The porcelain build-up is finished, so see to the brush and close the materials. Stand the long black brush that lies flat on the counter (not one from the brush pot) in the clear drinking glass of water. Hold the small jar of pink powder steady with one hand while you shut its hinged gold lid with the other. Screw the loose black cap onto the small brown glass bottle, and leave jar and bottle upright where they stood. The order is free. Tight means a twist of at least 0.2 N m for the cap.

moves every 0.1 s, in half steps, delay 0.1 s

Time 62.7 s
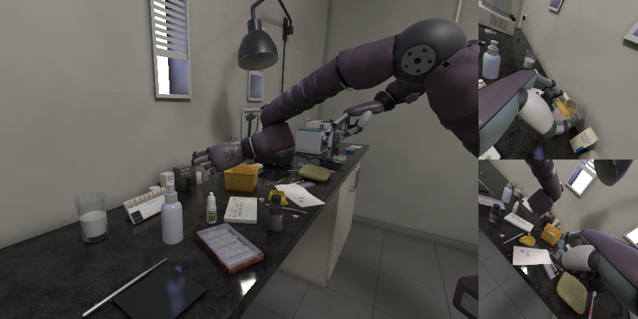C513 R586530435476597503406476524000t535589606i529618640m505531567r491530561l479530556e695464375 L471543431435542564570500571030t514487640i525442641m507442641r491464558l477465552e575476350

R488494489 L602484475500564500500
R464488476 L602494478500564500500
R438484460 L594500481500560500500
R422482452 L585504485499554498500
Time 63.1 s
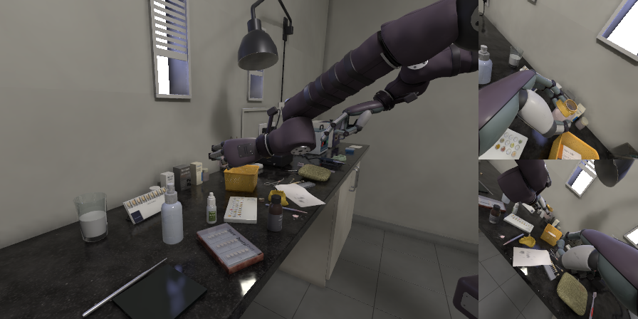C513 R584529434476597503406476524000t535589606i529618640m505531567r491530561l479530556e693465375 L491538428464542584592501539030t514487640i525442641m507442641r491464558l477465552e586466338

R414482448 L574506490499550498500
R414486448 L569508493500548500500
R416492449498500501500 L567510497500546500500
R418498450 L569510498502546499500
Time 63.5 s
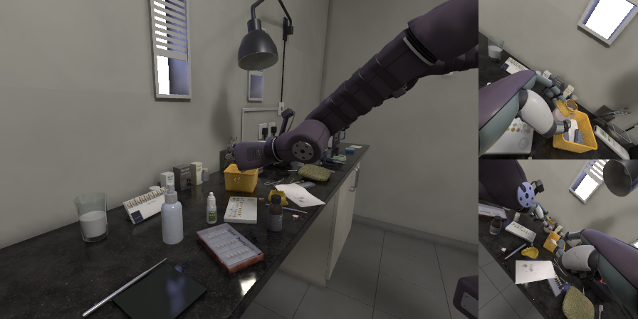C513 R570526426477597503406477524000t535589606i529618640m505531567r491530561l479530556e684468370 L505540426490542590599500511030t514487640i525442641m507442641r491464558l477465552e592463332

R414504448497498502500 L575514499502552499500
R411508445497498502500 L579516498502556499500
R416512449497498502500 L576518501502554499500
R429512457497500502500 L563516500502544499500
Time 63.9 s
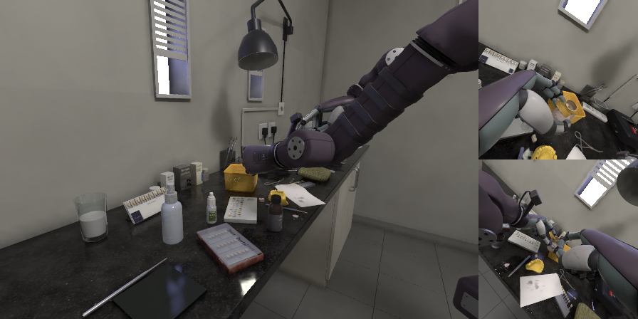C513 R558527418476597501406477523000t535589606i529618640m505531567r491530561l479530556e673475368 L516542426512542590599500487030t514487640i525442641m507442641r491464558l477465552e593463330

R455508470 L543510499502530499500
R479504483
hold
hold
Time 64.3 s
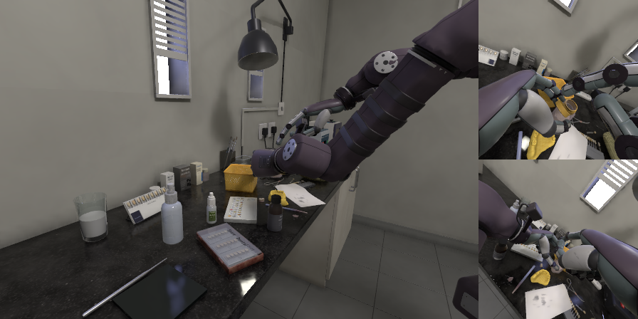C513 R546529412476597500406477524000t535589606i529618640m505531567r491530561l479530556e666480366 L527545426534542584593499463030t514487640i525442641m507442641r491464558l477465552e591463330

R502498499
hold
hold
R497514500503502500500
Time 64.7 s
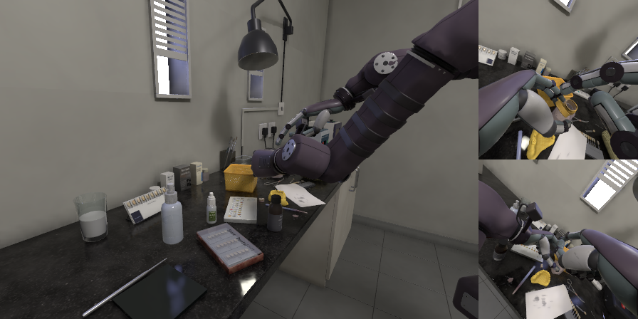C513 R546529411476597500406476524000t535589606i529618640m505531567r491530561l479530556e666480366 L527545426534542584593499463030t514487640i525442641m507442641r491464558l477465552e591464330

R493532500506504498500
R492546499508506497500
R493546500508506494500
R496538498
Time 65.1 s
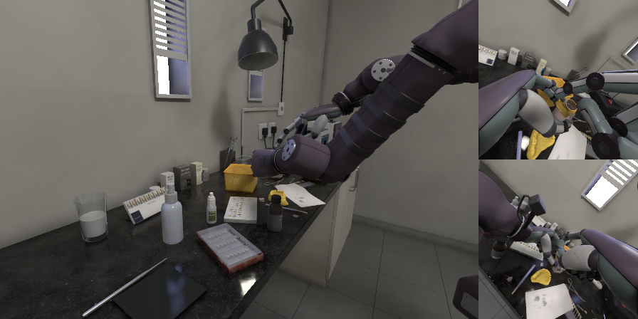C513 R545533412476597502406477525000t535589606i529618640m505531567r491530561l479530556e664482365 L527545426534542584593499463030t514487640i525442641m507442641r491464558l477465552e591464330

R499532498
hold
R503508500501500502500
R508496504
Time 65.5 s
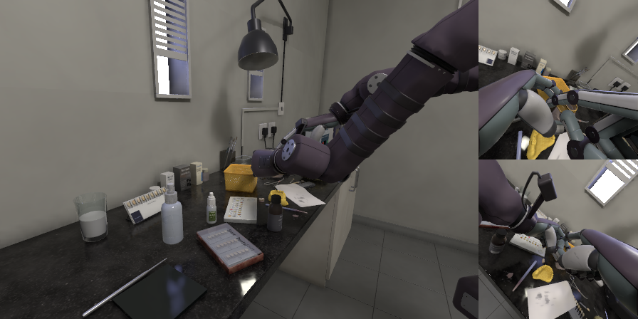C513 R544539412478598505406478526000t535589606i529618640m505531567r491530561l479530556e662483363 L527545426534542584593499463030t514487640i525442641m507442641r491464558l477465552e591464330

R515488511
R518480519
R519474528
R515474536i499498501
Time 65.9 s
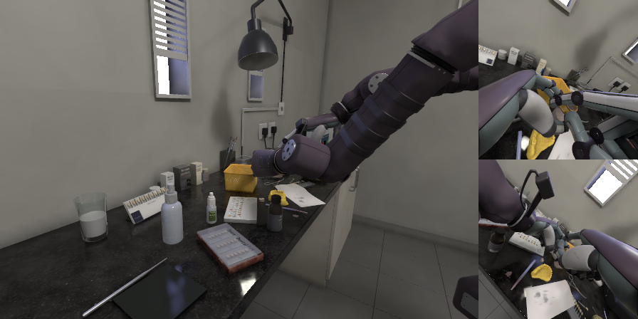C513 R545538414478597505406477526000t535589606i530619639m505531567r491530561l479530556e663482364 L527545426534542584593500463030t514487640i525442641m507442641r491464558l477465552e591464330

R514478541 Lt503469493i497514495m499514494
R511488544i499497502
R509496540i500499500
R507504534i500500499e491516519
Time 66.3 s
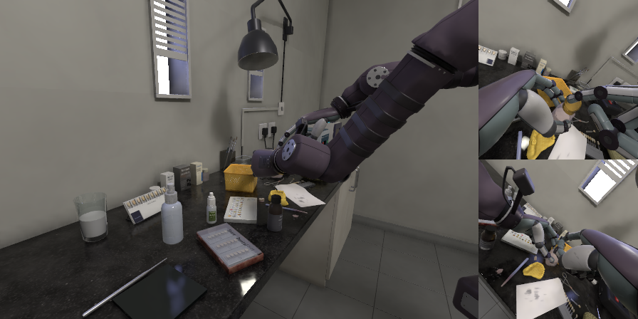C513 R547535420478597505406477526000t535589606i529617640m505531567r491530561l479530556e664482368 L527545426534542584593500463030t514487640i525442641m507442641r491464558l477465552e591464330

R507508527i500501499
R504512519i500501500 Lt503471494
R504512512
R503510508
